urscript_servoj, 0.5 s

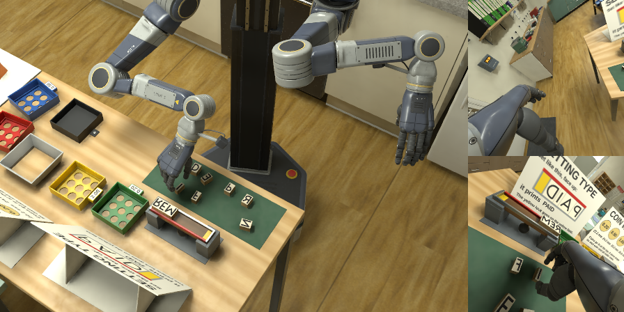R joints 43 51 -96 110 14 -101 92, 451 -156 49, 0 0 -100, 85 -53 0, 24, tips 15 20 124, 15 74 125, 7 44 74, -10 40 66, -22 40 59. L joints -14 105 74 107 -71 -102 -89, 423 398 300, 0 0 -100, -100 0 0, 96, tips 15 12 123, 21 -106 124, 4 -106 125, -13 -107 122, -28 -104 102. Torso joints 630. Base. Camera 1327 100 1408, -59 -7 -81, -13 99 1
servoj([0.7476, 0.8966, -1.6760, 1.9119, 0.2466, -1.7646, 1.6056]) # right
rq_move(192) # right
set_thumb([0.015, 0.020, 0.124]) # right
set_index([0.015, 0.074, 0.125]) # right
set_middle([0.007, 0.044, 0.074]) # right
set_ring([-0.010, 0.040, 0.066]) # right
set_little([-0.022, 0.040, 0.059]) # right
servoj([-0.2469, 1.8297, 1.3000, 1.8643, -1.2447, -1.7753, -1.5544]) # left
rq_move(0) # left
set_thumb([0.015, 0.012, 0.123]) # left
set_index([0.021, -0.106, 0.124]) # left
set_middle([0.004, -0.106, 0.125]) # left
set_ring([-0.013, -0.107, 0.122]) # left
set_little([-0.028, -0.104, 0.102]) # left
set_torso([0.630])
set_base([0.000, 0.000, 0.0000])

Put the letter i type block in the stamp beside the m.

servoj([0.7666, 0.8672, -1.7205, 1.8794, 0.2097, -1.7176, 1.6150]) # right
rq_move(193) # right
set_index([0.015, 0.075, 0.125]) # right
set_little([-0.021, 0.039, 0.059]) # right
set_base([0.000, 0.000, 0.0001])
